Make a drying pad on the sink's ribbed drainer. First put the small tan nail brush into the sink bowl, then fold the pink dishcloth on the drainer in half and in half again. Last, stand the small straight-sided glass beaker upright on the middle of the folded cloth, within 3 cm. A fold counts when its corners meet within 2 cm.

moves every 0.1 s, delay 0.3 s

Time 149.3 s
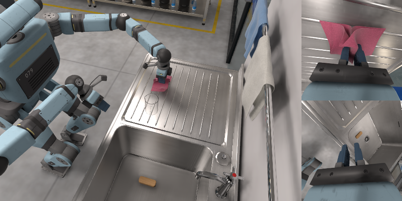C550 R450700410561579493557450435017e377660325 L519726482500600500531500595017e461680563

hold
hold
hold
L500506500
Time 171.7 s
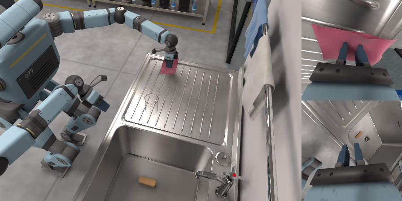C550 R450700410561579493557450435017e377660325 L532732523500600500524500597025e454681585

L507484525480501505500e491502519
L509488529477501506505e489505519
L509492530476501506500e492510514
L508497529476501506506e495513509
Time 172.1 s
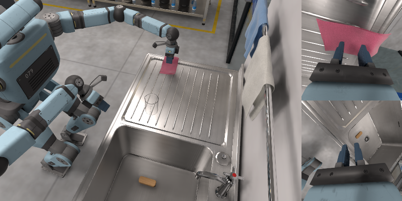C550 R450700410561579493557450435017e377660325 L533725526498600492525508597040e452680589

L509503529476500507500e495513504
L509508528476500507506
L509511528476500507500
L509513528476500507503
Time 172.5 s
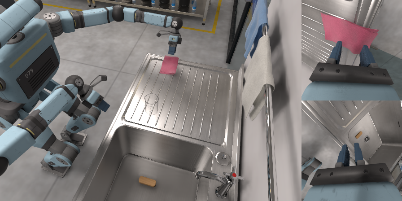C550 R450700410561579493557450435017e377660325 L537720540488588454524547585051e449683596

L508512524480500505500
L505510518484500504500
L502505509491500503500
hold
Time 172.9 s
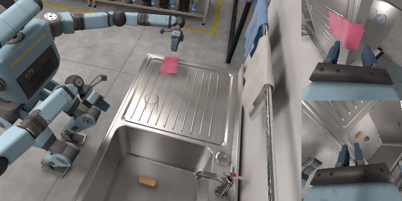C550 R450700411561579493557450435017e377660325 L541724553479563425517578561060e451690590

L500500500
hold
hold
L494505492
